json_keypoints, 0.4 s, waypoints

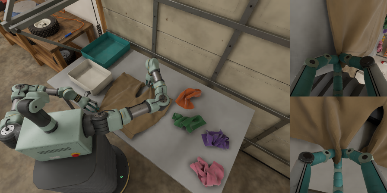R 434 -562 927, 0 -1 -100, 81 58 0, 6, tips 0 -15 144, 9 4 144, -8 3 144. L 326 -115 855, -30 -68 -67, 25 -73 63, 1, tips 0 10 145, 5 -6 143, -5 -6 143. Base. Camera -349 -391 1959, 55 -8 -83, -16 -99 0
{"right": {"points": [433.8, -560.9, 1046.7, 423.2, -569.2, 926.7, 444.5, -554.0, 926.6], "thumb": [0.0, -14.9, 144.4], "index": [9.2, 3.9, 144.5], "middle": [-7.8, 2.6, 144.0]}, "left": {"points": [362.4, -33.4, 935.2, 329.0, -122.7, 861.7, 323.7, -107.3, 848.4], "thumb": [0.0, 10.3, 144.8], "index": [4.8, -5.9, 142.6], "middle": [-5.2, -5.7, 142.6]}, "base": [0.0, 0.0, 0.000]}

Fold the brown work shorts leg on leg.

{"right": {"points": [436.9, -560.6, 1045.1, 428.7, -567.0, 925.2, 445.0, -555.3, 925.1], "thumb": [0.0, -12.3, 143.4], "index": [2.0, 1.2, 141.0], "middle": [-2.1, 1.0, 141.5]}, "left": {"points": [362.5, -33.3, 935.2, 328.8, -122.3, 861.4, 323.8, -107.6, 848.7], "thumb": [0.0, 0.4, 139.7], "index": [-2.3, 0.9, 137.2], "middle": [2.2, 1.4, 137.1]}}
